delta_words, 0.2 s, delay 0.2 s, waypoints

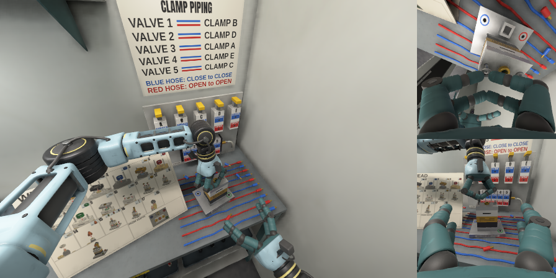R 112 460 204, -51 -7 86, 86 0 51, 112, tips 19 -66 131, 19 66 131, -19 66 131, -19 -66 131. L 17 471 317, 16 98 -14, 63 1 77, 5, tips 19 10 108, 19 -11 108, -19 -6 108, -19 6 108. Base. Camera 1471, 0 62 78, 100 0 0

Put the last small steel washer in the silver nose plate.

R right 0 tipaway 0t500500500i500500500m500500500r500500500 L left 1 down 3 near 1 tipnear 1 close 5t500498499i500505497m500506496r500494496 B499500500
